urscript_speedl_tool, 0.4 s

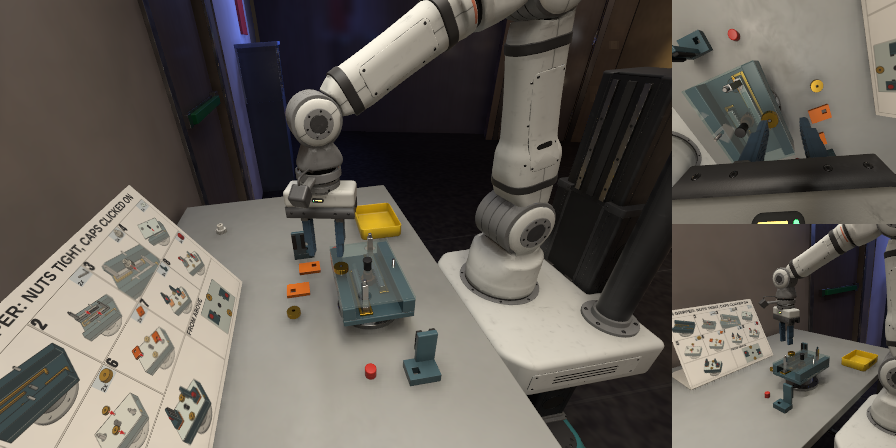R -37 320 458, 0 100 0, -99 0 15, 39. Base. Camera 474, -3 51 86, 100 6 0

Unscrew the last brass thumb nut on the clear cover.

speedl(in_tool([-0.016, -0.047, 0.058, -0.01, 0.02, 1.90]), a=5)
rq_move(164)
set_base([0.000, 0.000, 0.000])
